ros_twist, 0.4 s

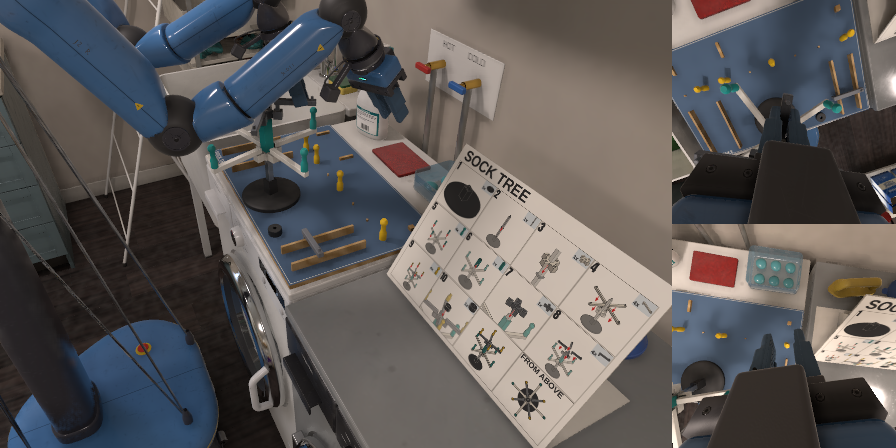R 658 -299 1149, 50 4 -86, 29 -95 13, 26. L 553 -104 1116, 23 -13 -96, -50 -87 0, 11. Base. Camera 171 -1037 1570, 35 70 -62, 90 -45 0

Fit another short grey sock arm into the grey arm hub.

right_twist: {linear: {x: 0.000, y: 0.000, z: 0.000}, angular: {x: 0.00, y: 0.00, z: 0.00}}
right_gripper: {position: 0.026}
left_twist: {linear: {x: 0.000, y: -0.002, z: -0.033}, angular: {x: 0.01, y: 0.03, z: 0.00}}
left_gripper: {position: 0.000}
cmd_vel: {linear: {x: 0.000, y: 0.000}, angular: {z: 0.000}}
